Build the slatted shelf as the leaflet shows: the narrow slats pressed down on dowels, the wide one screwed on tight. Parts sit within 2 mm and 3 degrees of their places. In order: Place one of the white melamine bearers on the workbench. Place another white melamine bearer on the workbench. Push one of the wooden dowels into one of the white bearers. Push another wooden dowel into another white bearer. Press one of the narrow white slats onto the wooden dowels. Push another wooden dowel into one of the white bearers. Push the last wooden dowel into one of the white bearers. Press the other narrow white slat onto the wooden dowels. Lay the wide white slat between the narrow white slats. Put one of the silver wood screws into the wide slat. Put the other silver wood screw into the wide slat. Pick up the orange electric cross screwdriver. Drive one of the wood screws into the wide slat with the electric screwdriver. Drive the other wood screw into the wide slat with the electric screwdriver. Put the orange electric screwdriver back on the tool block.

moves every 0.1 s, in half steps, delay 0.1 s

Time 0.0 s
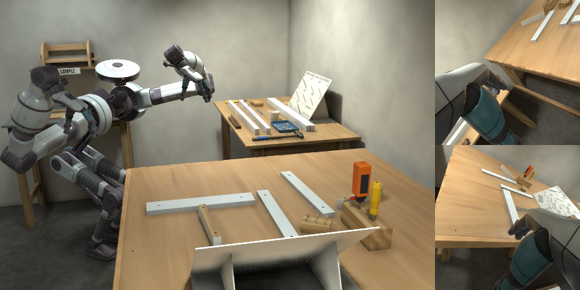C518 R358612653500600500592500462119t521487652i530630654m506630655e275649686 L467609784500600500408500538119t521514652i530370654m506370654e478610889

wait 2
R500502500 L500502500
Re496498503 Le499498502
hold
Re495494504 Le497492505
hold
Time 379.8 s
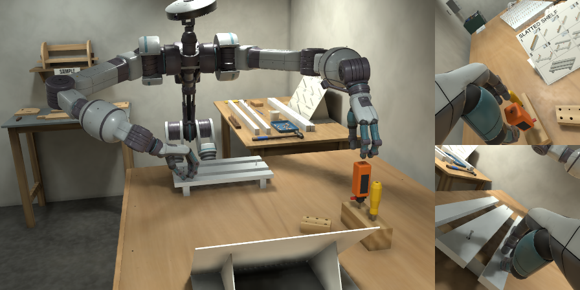C518 R464652630528596510590471533007t521545653i530572655m506572655e339575670 L607606557499600501483499599058t521481653i530403654m506402655e601556697

R502512501 L500508487
hold
L501502498
Rt500496501
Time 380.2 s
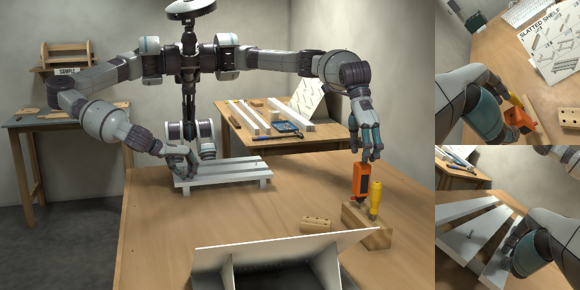C518 R464653630527596510590471533006t521546653i530572655m506572655e339575670 L607608554500600500483500598058t521481653i530403654m506402655e598557694

L501504498
Rt501495501 L499514497
L501528498
Rt501494502 L503540499
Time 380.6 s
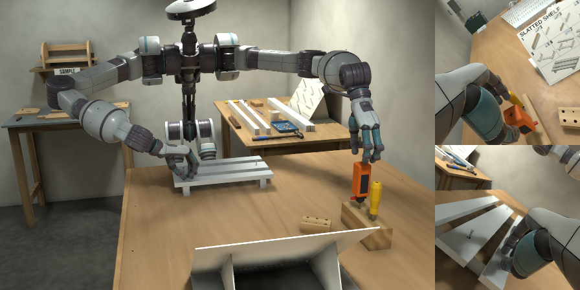C518 R464653630527596510590471533006t521546652i530572655m506572655e339575670 L607610554500600500483500598058t521481653i530403654m506402655e598558694

L503548499
Rt501493502 L502552496
R501512503 L502552496e499518497
L502544496
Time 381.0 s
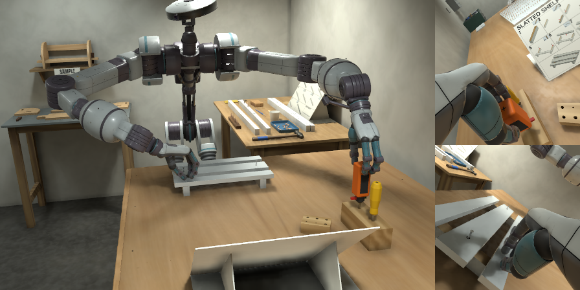C518 R464653630527596510590471533006t521545653i530572655m506572655e339575670 L608619554500600500483500598058t521481653i530403654m506402655e598563694

Rt500493502 L501536498
L500522496
Rt501492502 L499520497
Rt501492502 L499512497
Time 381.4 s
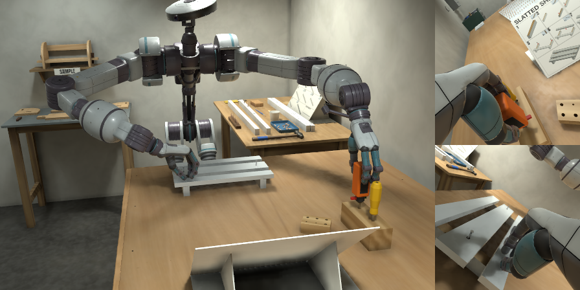C518 R464653630527596510590471533006t521545653i530572655m506572655e338575670 L608626554500600500483500598058t521481653i530403654m506402655e597565693

hold
Rt501491502 L501500498
hold
hold
Rt501491502
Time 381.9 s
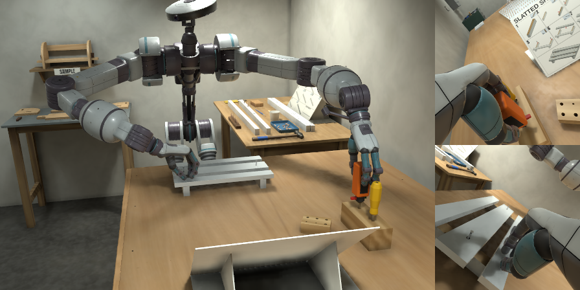C518 R464652630527596510590471533007t521545653i530572655m506572655e338575670 L608627554500600500483500598058t521481653i530403654m506402655e597566693

Rt501491502 L499502497
Rt501490502 L500504496
hold
hold
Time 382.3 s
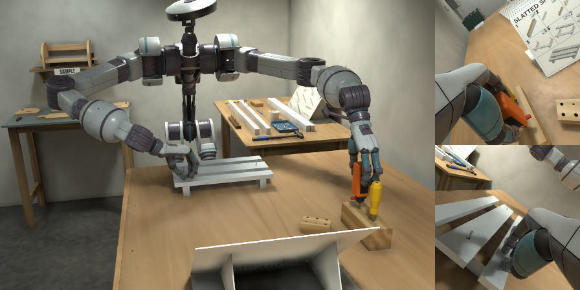C518 R464652630527596510590471533007t521545653i530572655m506572655e338575670 L608627554500600500483500598058t521481653i530403654m506402655e597566693

hold
Rt501490502 Lt500498500i500502500m500502500
Lt500495500i500505500m500505500
Rt501490502 Lm500505500
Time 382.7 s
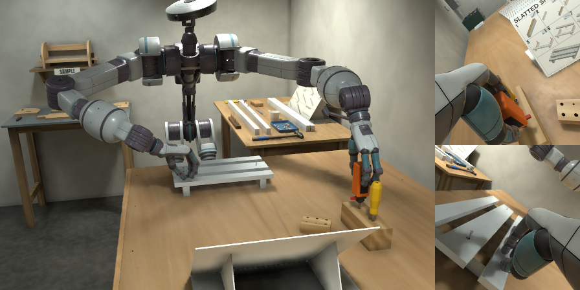C518 R464652630528596510590471533007t521544653i530572655m506572655e338575670 L608627554500600500483500598056t521480653i530404654m506403655e597566693

Lt500496500i500505500m500505500
Rt501489503 Lt500496500i500505500m500505500
Li500505500m500505500
Lt500496500i500505500m500505500
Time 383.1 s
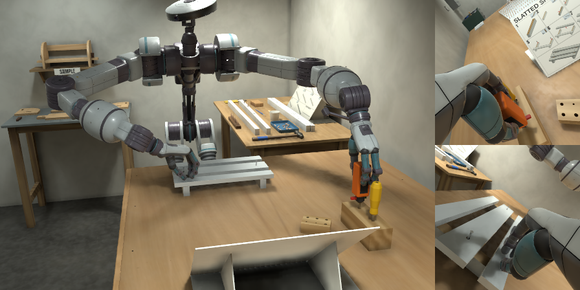C518 R464652630528596510590471533007t521544653i530572655m506572655e338575670 L608627553500600500483500598044t522475653i530411655m506410655e596566693

Lt500496500i500505500m500505500
Lt499500500i501500500m500501500
Lt501486497i500508498m500504498
Lt502470492i500518495m501509497
Lt504459486i499526492m501514495
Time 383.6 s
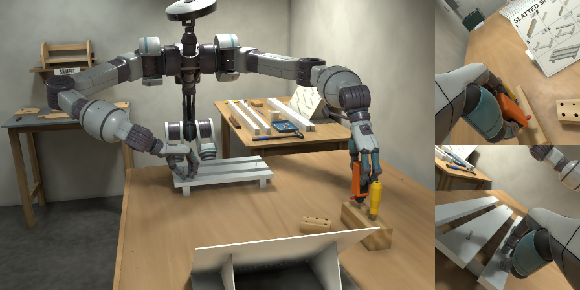C518 R464652630528596510590471533008t521544653i530572655m506572655e338575670 L608627553500600500483500598039t522473653i530414654m506413655e597566693

hold
Lt504460486i499527491m500515495
hold
hold
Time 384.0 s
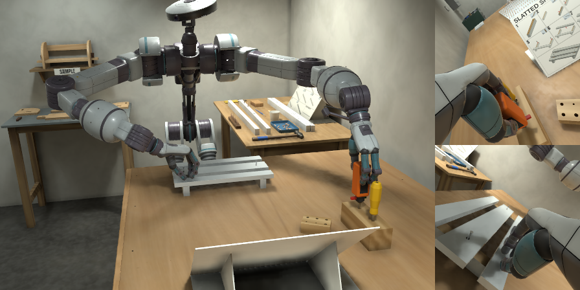C518 R464652630528596510590471533008t521544653i530572655m506572655e338575670 L608627553500600500483500598035t522470653i529415654m506414654e597566693

hold
Rt500489502 L499496497
L499490497
Rt500488502 L499482497
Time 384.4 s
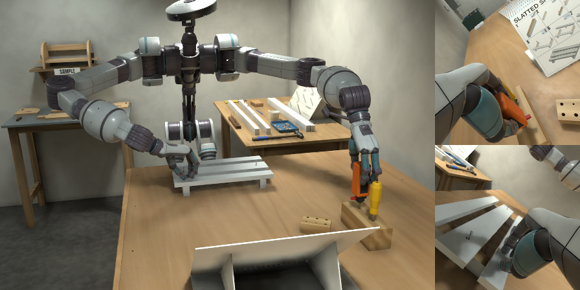C518 R464652630527596510590471533008t522544653i530572655m506572655e338575670 L608627554500600500483500598035t522470653i529415654m505414654e596566693

L499478497
L497474496
L497468496
L499466497
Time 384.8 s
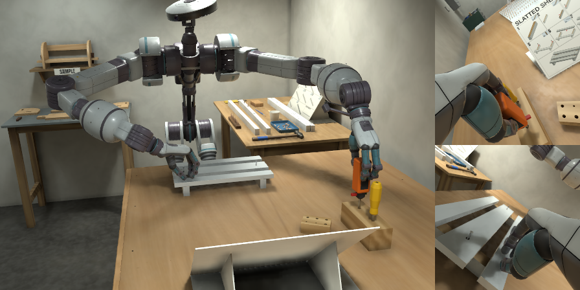C518 R465652630527596510590471533008t522544653i530572655m506572655e338575670 L608623553500600500483500598035t522470653i529415654m505414654e596565692

L501464498
L501466498
L501464498e502478501
L500466500
